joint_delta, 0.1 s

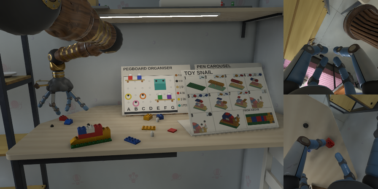R joints 5 84 -98 69 87 -81 72, 739 115 53, -1 -1 -100, 99 -12 -1, 47, tips 0 -33 179, 146 0 157, 0 33 179, -146 0 158. L joints 95 91 -70 140 -74 102 -43, 386 428 295, 0 0 -100, 0 -100 0, 30, tips 0 25 178, 25 0 178, 0 -25 178, -25 0 178. Torso joints 383. Camera -227 -487 374, 96 17 -23, 17 -99 -2

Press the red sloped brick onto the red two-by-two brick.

R501500499503497502501499i499500501m500500500r501500500 L500500500499500500499501i500500500m500500500r500500500
